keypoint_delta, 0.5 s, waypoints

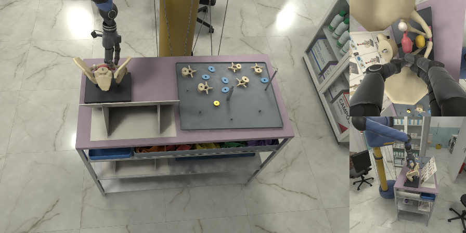R -237 1093 933, -4 97 -24, 17 25 95, 0, tips 0 -14 176, 15 1 174, -15 16 179. Base. Camera 2159, 5 86 51, 100 -6 0

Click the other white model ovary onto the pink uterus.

R500504500501500505499498496t500506498i500502501m500487495 B500500500
